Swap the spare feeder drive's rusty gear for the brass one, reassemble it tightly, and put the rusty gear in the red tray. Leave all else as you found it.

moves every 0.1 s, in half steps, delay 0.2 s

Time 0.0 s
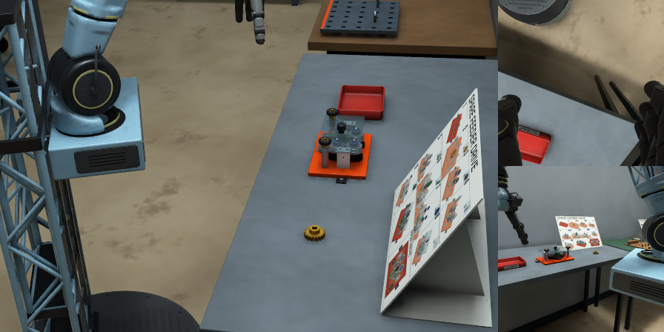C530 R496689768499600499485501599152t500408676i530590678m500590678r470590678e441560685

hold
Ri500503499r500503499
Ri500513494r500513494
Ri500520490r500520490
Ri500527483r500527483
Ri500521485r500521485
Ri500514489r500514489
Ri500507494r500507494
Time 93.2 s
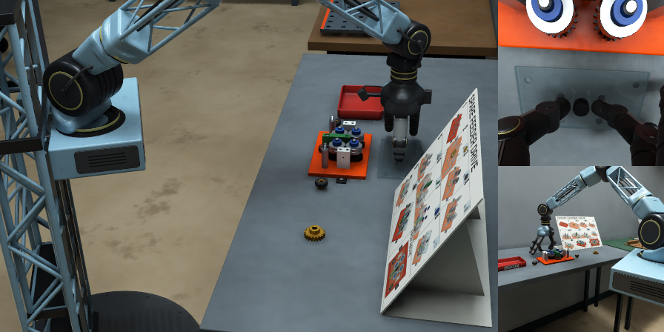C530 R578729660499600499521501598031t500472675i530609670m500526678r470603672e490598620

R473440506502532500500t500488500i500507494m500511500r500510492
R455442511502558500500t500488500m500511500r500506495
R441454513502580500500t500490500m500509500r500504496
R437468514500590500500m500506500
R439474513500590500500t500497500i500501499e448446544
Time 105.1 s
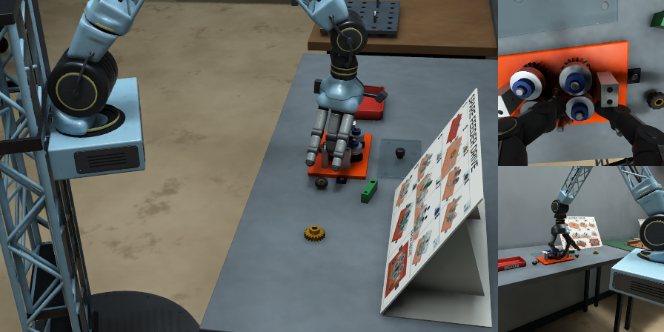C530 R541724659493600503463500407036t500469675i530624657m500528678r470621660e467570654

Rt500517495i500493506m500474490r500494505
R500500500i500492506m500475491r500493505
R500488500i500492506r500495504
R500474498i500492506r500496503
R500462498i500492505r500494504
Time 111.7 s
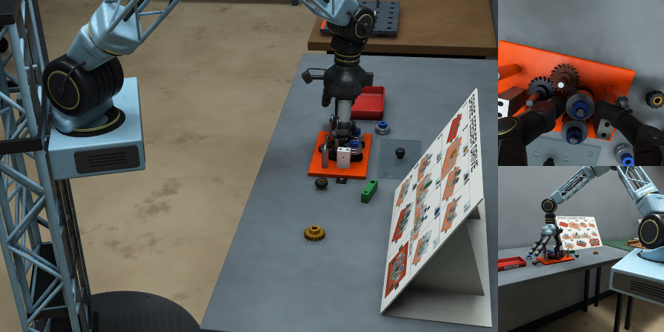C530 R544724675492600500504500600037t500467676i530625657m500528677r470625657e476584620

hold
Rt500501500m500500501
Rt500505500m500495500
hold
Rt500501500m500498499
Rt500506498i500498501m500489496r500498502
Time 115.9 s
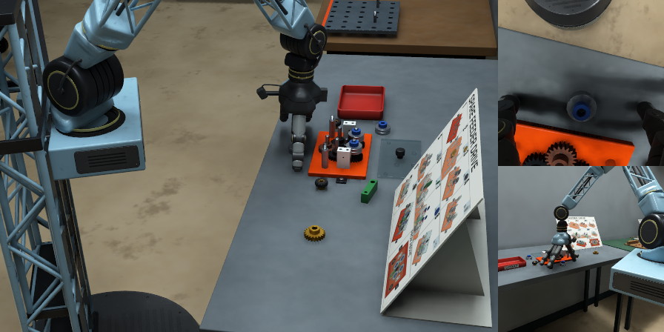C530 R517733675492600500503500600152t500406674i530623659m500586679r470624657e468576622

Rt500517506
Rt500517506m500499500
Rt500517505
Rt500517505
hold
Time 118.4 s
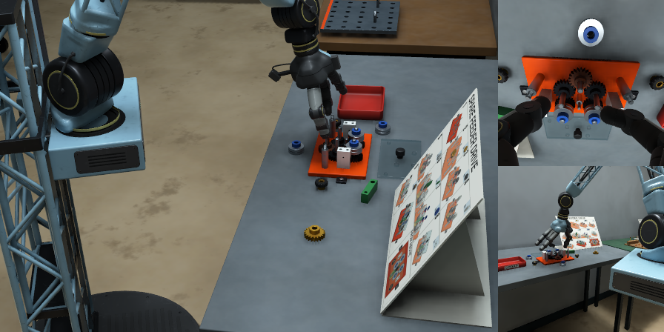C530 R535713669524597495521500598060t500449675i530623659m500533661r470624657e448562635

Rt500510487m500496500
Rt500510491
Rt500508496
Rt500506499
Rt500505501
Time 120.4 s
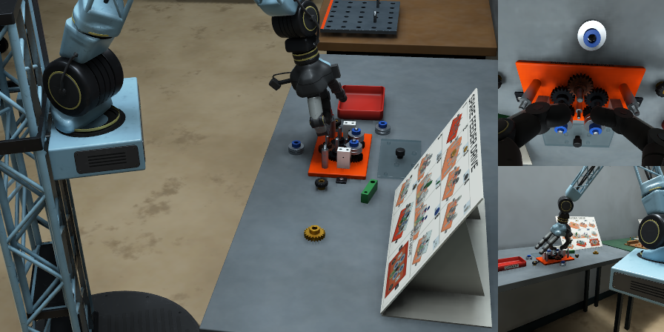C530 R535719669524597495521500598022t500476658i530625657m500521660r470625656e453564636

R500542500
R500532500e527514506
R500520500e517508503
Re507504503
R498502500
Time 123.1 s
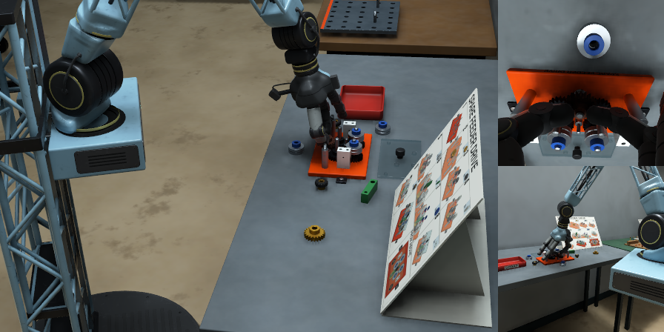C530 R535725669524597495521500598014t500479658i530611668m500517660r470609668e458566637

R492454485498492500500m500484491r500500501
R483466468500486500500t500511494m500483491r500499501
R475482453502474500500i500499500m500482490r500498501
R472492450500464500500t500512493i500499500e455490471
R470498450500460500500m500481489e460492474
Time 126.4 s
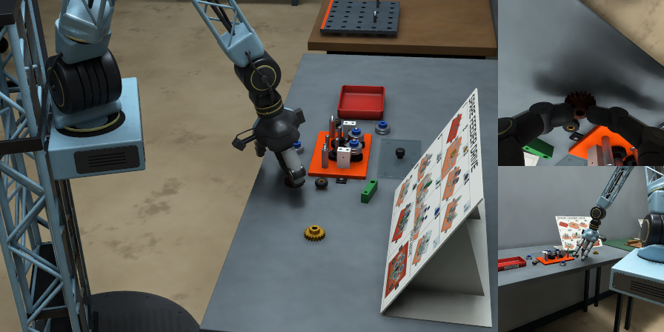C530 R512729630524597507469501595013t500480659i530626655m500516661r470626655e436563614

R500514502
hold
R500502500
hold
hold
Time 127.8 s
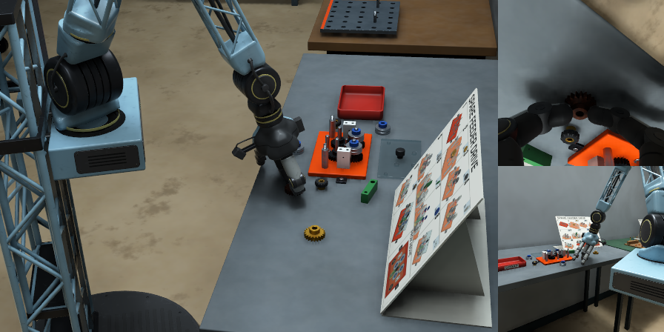C530 R512733630525597506469502595017t500478659i530626655m500518661r470626655e442564617

R499464496t500500499
R505450477500506500500e449484498
R509446456500518500500r500500501e448482504
R515454427502534500500e462488502
R518470404502546502500e482496499
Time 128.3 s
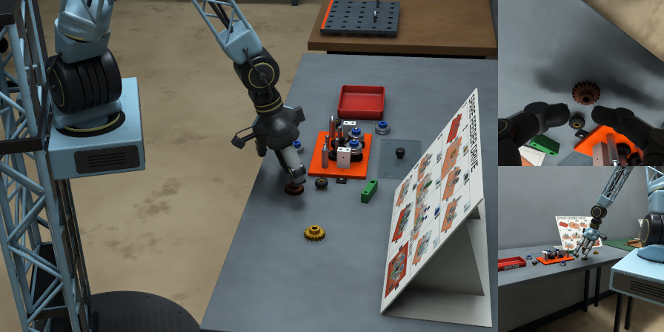C530 R513725627525597505473502596024t500475658i530625656m500523661r470625656e434561617

R524484391502550502500e501504494
R524494391502548500500
R522502391500534500500
R518510396498516500500
R514514419498506500500
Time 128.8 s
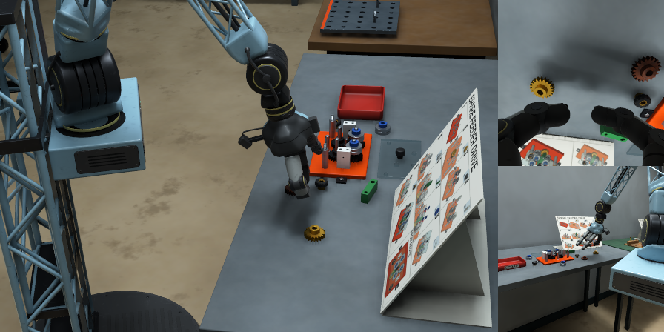C530 R518719601525597497513500599024t500475658i530625656m500523661r470625657e429561615

R509514450
R505508479
hold
R500500500
hold
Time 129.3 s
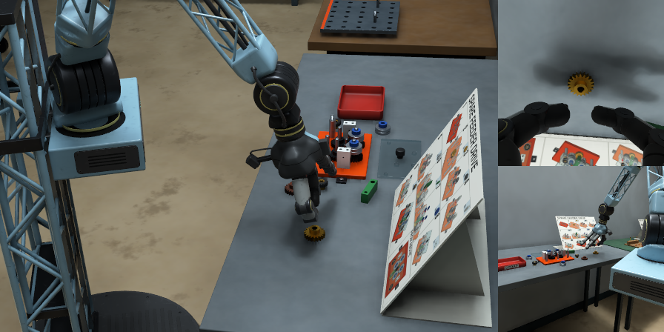C530 R521722586524597496517500599024t500475658i530625656m500523661r470625657e432566605

R500502500
R498514502500494500500
R498530502500486500500
R498546500500484500500
R496550501500486500500
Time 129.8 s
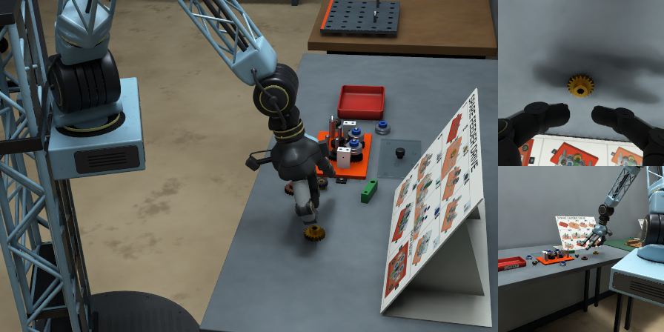C530 R521724586524597496514501599024t500475658i530625656m500523661r470625657e433566605

R496540503500492498500
R498524500500496498500
R500510500
hold
R500500500
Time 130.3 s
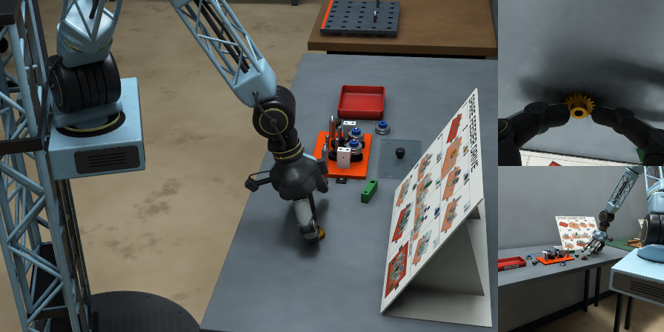C530 R520734586525597498505500600024t500475658i530625656m500523661r470625657e437571598

hold
Rt500502500m500498499
Rt500505500m500494499
hold
Rt500504500m500495500
Rt500498500m500495500
Rt500501499i500497502m500496498r500498501
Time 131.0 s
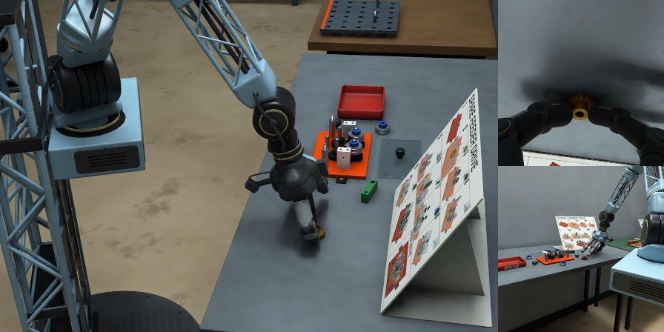C530 R520734586525597498505501600016t500479658i530625656m500518660r470625657e438572598

Rt500503498i500496504m500495497r500497502
R500498500i500496504m500496498r500497503
Rt500504499i500496503r500497503
R500498500i500499501r500496503
R500498500i500499500m500495498r500499501
R500498500t500505498i500497502m500494497r500502499
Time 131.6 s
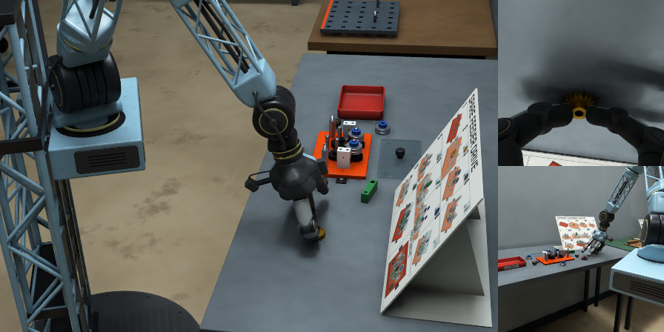C530 R520733586525597498505501600014t500479657i530620661m500516659r470622659e438571598

R500496500
R500494500t500506498i500497502m500492497r500501499
R500492500t500506497i500498502m500491496r500498502
R500488500t500507497m500490496r500496503
R500482502t500507496i500498501m500489494r500498502
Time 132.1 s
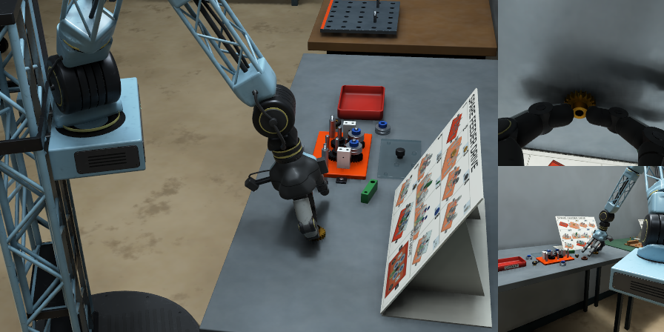C530 R520733586525597498505501600013t500479658i530617663m500516660r470620661e437571598

R502474514
R507468529t500508496i500498501m500487493r500499500
R511464559500502500500t500509496m500486493r500500499
R515464585500504502500t500509495i500499501m500485492r500499500
R518466601500504502500t500510495i500499501r500497502
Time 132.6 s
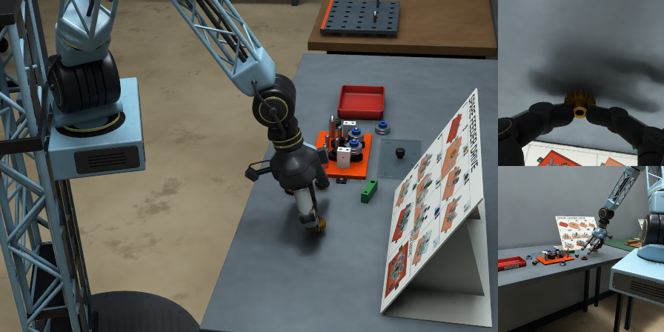C530 R521727589526597498505501600013t500480658i530614665m500516660r470617664e434568602

R520468602500504500500
R518472602502506500500t500511494i500498501m500484491r500496503
R518474604502508500500i500498501m500483490
R520476606500508500500t500512493m500482490r500498502
R520478606500506500500
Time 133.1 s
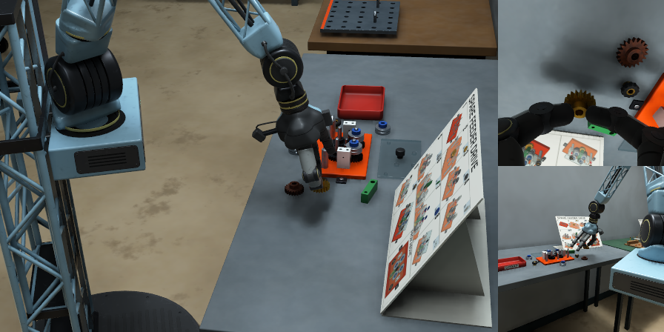C530 R525719614525597497510501600013t500480659i530612666m500516660r470613666e436561620

R518482606502506500500t500513492i500499501m500481489r500498501
R518482604502506500500
R518484606502506500500t500514492i500498502m500479488r500498501
R518486606500506500500
R520490602500504500500t500515491i500498501m500478486r500499501
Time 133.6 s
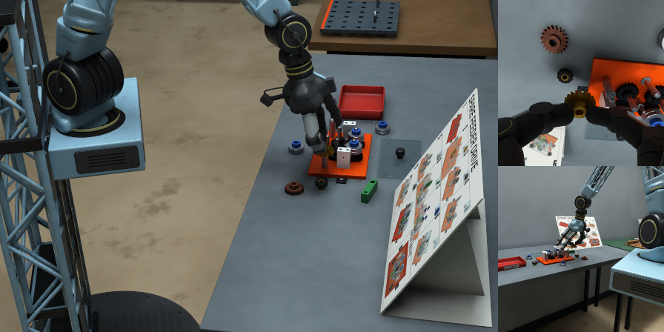C530 R530713642525597495517501599013t500480659i530611668m500516661r470610668e439558637

R517496597502502500500
R513506571t500516490i500498501m500477485r500498501
R506510542
R503508518m500476484r500498501
hold
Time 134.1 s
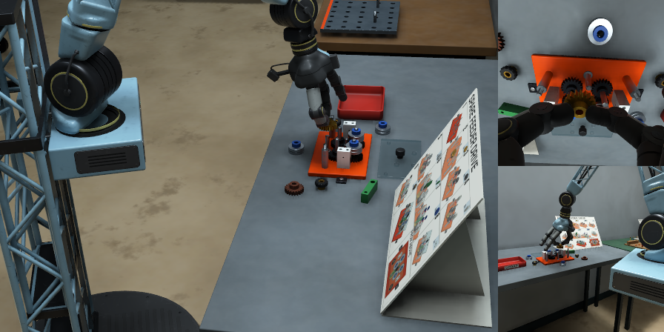C530 R535711666525597494521500598012t500480659i530608669m500516661r470609669e444558648

R500500500500500500500t500517489i500499501m500474483r500499501
hold
Rt500518488i500498501m500473482r500498501
Ri500507495r500508495
Ri500520485r500520485
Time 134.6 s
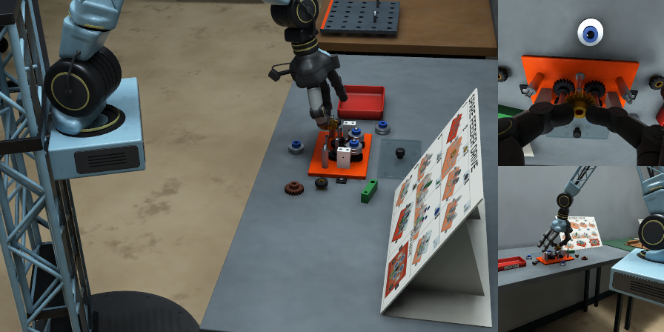C530 R535713669525597494521500598012t500480659i530607670m500516661r470606670e446559649

hold
hold
hold
hold
hold
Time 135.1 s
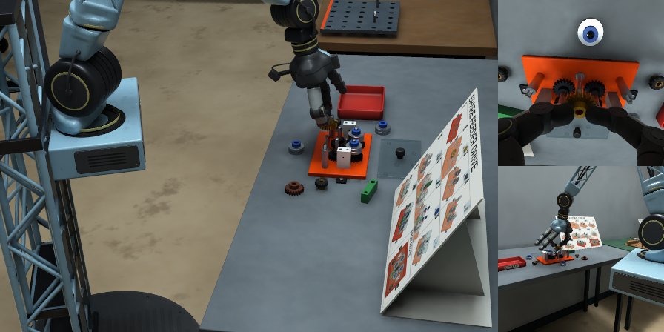C530 R535713669525597494521500598012t500480659i530626656m500516661r470625656e446559649

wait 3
R498510498
R496522499
R498528498
R498526500
R498524500
R500524500
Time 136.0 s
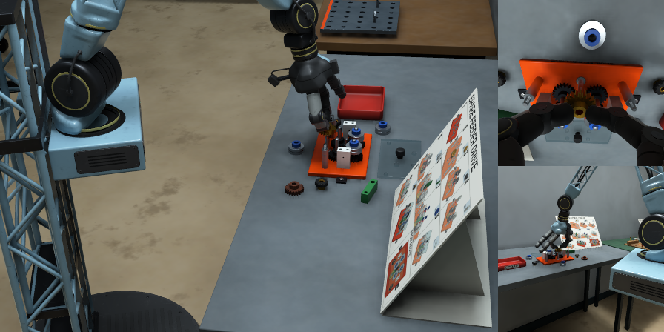C530 R535716669525597494521500598012t500480659i530626656m500516661r470626656e448560649

R500530500
R500536500
R498532500
R498524498
R498518498
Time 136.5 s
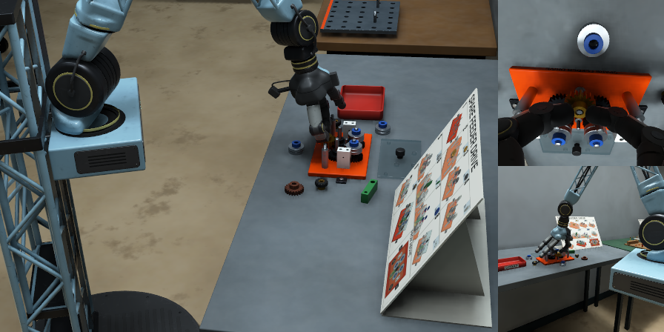C530 R535725669525597494521500598012t500480659i530626656m500515661r470626656e455563651

R498516498
hold
hold
R498504498t500514491m500479487
Rt500505497m500492496
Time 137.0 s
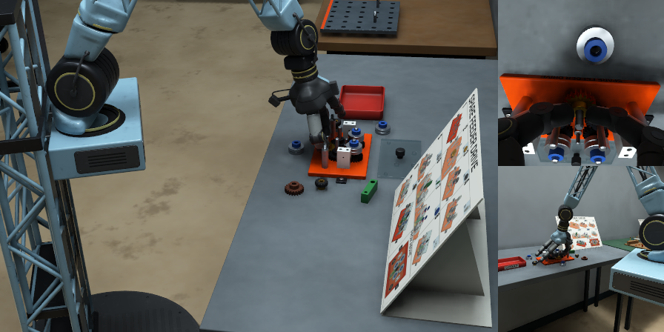C530 R535729669525597494520500598012t500480659i530626656m500516661r470626656e458565653

Rt500499500m500499500
R498502500m500501500
Rt500498500
Rt500498500m500502500
R500498500t500496500m500504500
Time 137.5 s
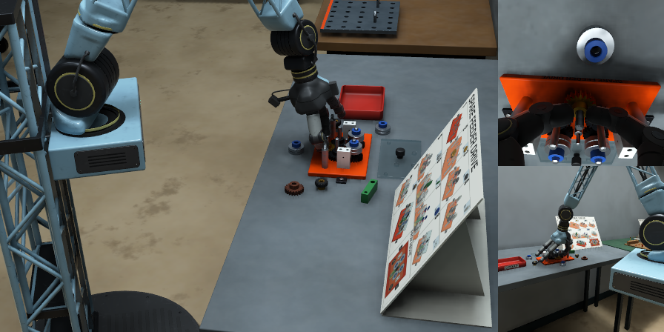C530 R535729669525597494521500598013t500479659i530626656m500516661r470626656e459565653

R500492500m500506500
R500480500t500498500i500499501m500504500r500499501
R502466500t500500499m500501499e477488479
R500444498
R500430498
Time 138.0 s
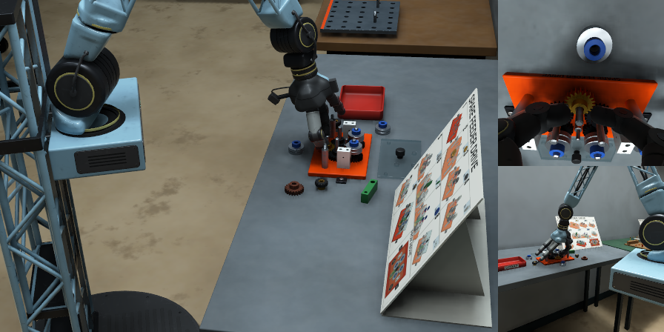C530 R535727669525597494521500598022t500476658i530626656m500522661r470625656e457564652

R500436500
R502458502t500501500
R502480500
hold
hold
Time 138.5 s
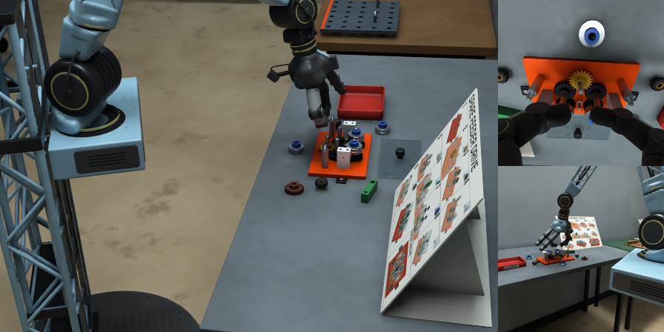C530 R535713669525597494520500598021t500476658i530625657m500521660r470625657e446559648

hold
Rt500500501m500500501
Rt500492508m500508507
Rt500474518m500529518
Rt500449520m500547519
Rt500443511m500553510
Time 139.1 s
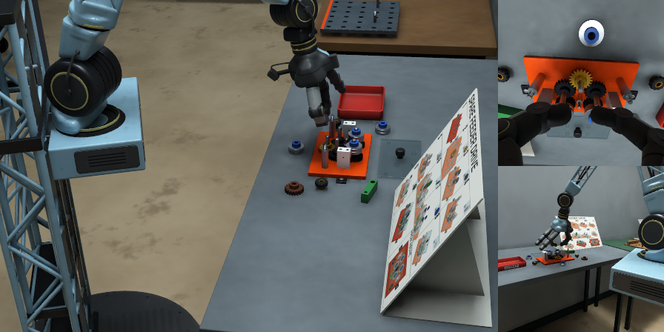C530 R535712669525597494521500598024t500475660i530625657m500523662r470625657e445559648

Rm500538501
Rt500475496m500523497
hold
hold
Rt500503499m500499498
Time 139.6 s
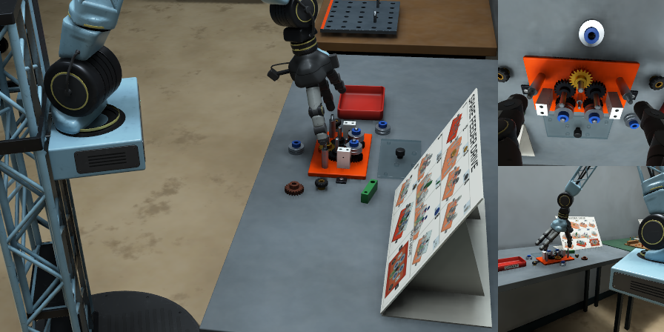C530 R535712669525597494521500598150t500413678i530625657m500586679r470625657e445559648

Rm500489503
Rt500522507m500474507
Rt500527507m500474506
Rt500525506m500474504
Rt500516502m500480501
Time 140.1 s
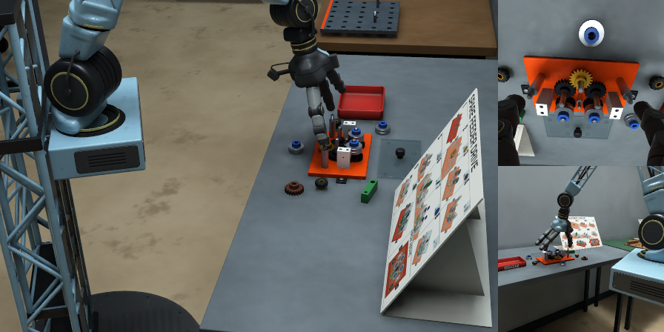C530 R535712669525597494521500598140t500415678i530625657m500579681r470625657e445559648

Rt500512500m500484499
Rt500511499m500488498
Rt500512498m500490498
Rt500514497m500490497
Rt500516496m500491497
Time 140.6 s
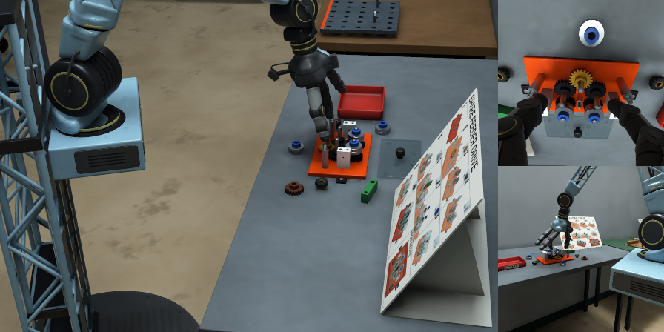C530 R535712669525597494521500598079t500443683i530625657m500546684r470625657e445559648

Rt500516494m500492496
R498500500t500515495m500491497
R492498503500498502500t500506497m500497498
R481496507501496506500t500498498m500503499
R464504514503492518500t500493500m500508500
